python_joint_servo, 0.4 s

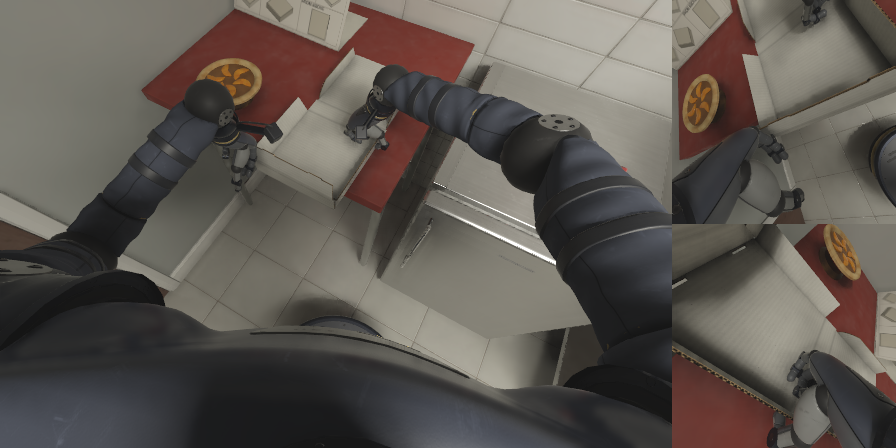R joints 70 -1 -100 41 83 -50 -23, 617 16 867, 0 -36 -93, 40 86 -33, 27, tips 16 17 107, 17 74 105, 6 44 74, -10 40 66, -21 39 60. L joints 18 37 -23 109 32 -102 24, 432 287 921, -45 14 -88, -89 0 45, 45, tips 19 -15 125, 19 -75 125, 4 -76 125, -16 -136 106, -21 -39 59. Torso joints 810. Base. Head 11 66. Camera 99 9 1498, 41 8 -91, 18 -98 0
right.servo_j([1.225, -0.021, -1.747, 0.721, 1.446, -0.870, -0.409])
right.gripper.move(0.027)
right.move_thumb(0.016, 0.017, 0.107)
right.move_index(0.017, 0.074, 0.105)
right.move_middle(0.006, 0.044, 0.074)
right.move_ring(-0.010, 0.040, 0.066)
right.move_little(-0.021, 0.039, 0.060)
left.servo_j([0.309, 0.646, -0.400, 1.900, 0.553, -1.782, 0.414])
left.gripper.move(0.045)
left.move_thumb(0.019, -0.015, 0.125)
left.move_index(0.019, -0.075, 0.125)
left.move_middle(0.004, -0.076, 0.125)
left.move_ring(-0.016, -0.136, 0.106)
left.move_little(-0.021, -0.039, 0.059)
torso.move(0.810)
base.move(0.000, 0.000, 0.000)
head.move(0.185, 1.150)

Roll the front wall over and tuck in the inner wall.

right.servo_j([1.185, -0.105, -1.750, 0.553, 1.470, -0.901, -0.494])
right.gripper.move(0.038)
right.move_thumb(0.016, 0.017, 0.106)
right.move_index(0.014, 0.098, 0.110)
right.move_ring(-0.010, 0.040, 0.065)
right.move_little(-0.021, 0.039, 0.059)
left.servo_j([0.368, 0.590, -0.408, 1.836, 0.606, -1.852, 0.418])
left.gripper.move(0.050)
left.move_thumb(0.019, -0.015, 0.124)
left.move_index(0.025, -0.085, 0.126)
left.move_middle(0.004, -0.076, 0.126)
torso.move(0.808)
